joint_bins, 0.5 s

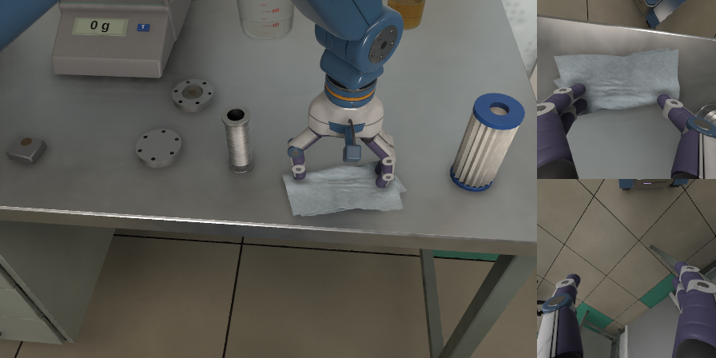R joints 117 0 66 0 -50 -90, 659 -225 92, 0 0 -100, 0 100 0, 126, tips 0 -75 146, 12 74 147, -12 74 147. L joints 114 7 77 -7 -37 -43, 605 283 17, -2 2 -100, -74 67 3, 98, tips 0 52 146, 12 -63 144, -12 -63 144. Torso joints 783. Camera 252 -32 565, 38 52 -77, 78 -63 -4

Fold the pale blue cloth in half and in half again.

128 128 127 128 128 128 255 128 128 128 128 128 128 128 128 128 126 128 125 130 127 125 52 128 98 123 128 157 129 128 157 129 128
